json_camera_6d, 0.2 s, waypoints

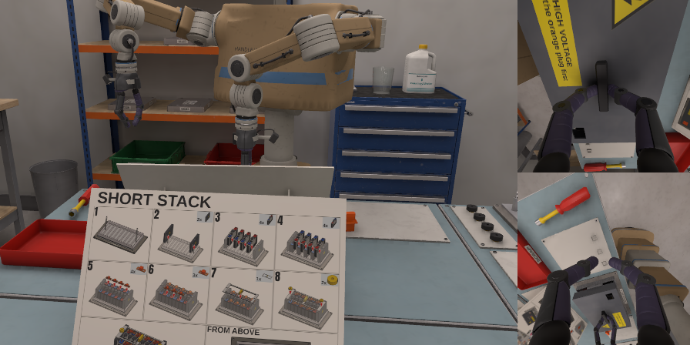R -382 -150 1415, 0 95 32, 46 -28 84, 15, tips 0 -16 146, 0 15 146. L -34 20 1309, 0 94 33, -10 33 -94, 9, tips 0 12 145, 0 -14 146. Base. Camera 537, 1 -95 -32
{"right": {"position": [-0.382, -0.150, 1.415], "rotation": [-0.887, -0.149, 0.437, 0.462, -0.283, 0.840], "gripper": 0.015, "thumb": [0.000, -0.016, 0.146], "index": [0.000, 0.015, 0.146]}, "left": {"position": [-0.034, 0.020, 1.309], "rotation": [0.995, 0.036, -0.094, -0.100, 0.328, -0.939], "gripper": 0.009, "thumb": [0.000, 0.012, 0.145], "index": [0.000, -0.014, 0.146]}, "base": [0.000, 0.000, 0.000]}

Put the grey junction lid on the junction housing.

{"right": {"position": [-0.382, -0.150, 1.415], "rotation": [-0.887, -0.149, 0.437, 0.462, -0.283, 0.840], "gripper": 0.015, "thumb": [0.000, -0.016, 0.146], "index": [0.000, 0.015, 0.146]}, "left": {"position": [-0.034, 0.023, 1.310], "rotation": [0.995, 0.038, -0.096, -0.104, 0.332, -0.938], "gripper": 0.000, "thumb": [0.000, -0.017, 0.128], "index": [0.000, 0.027, 0.117]}, "base": [0.000, 0.000, 0.000]}
